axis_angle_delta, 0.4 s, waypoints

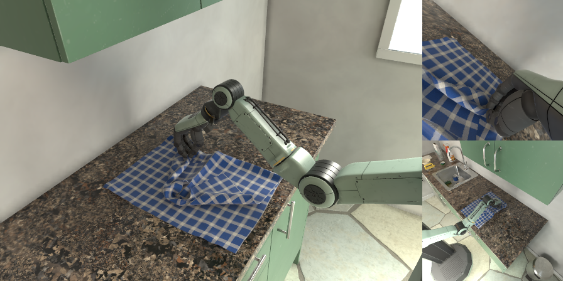R 117 763 27, 0 0 -100, -9 100 0, 0, tips 22 55 143, 28 73 149, 5 72 148, -16 72 145. Camera -571 223 681, 68 46 -57, 54 -84 -3

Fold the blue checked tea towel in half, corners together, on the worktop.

position: -0.1 0.3 0.0; rotation: 0.96 -0.21 -0.20 0.1; thumb: 0.1 1.5 -0.7; index: -0.1 -1.6 -0.5; middle: 0.0 -0.7 -0.2; ring: 0.0 -0.2 0.0
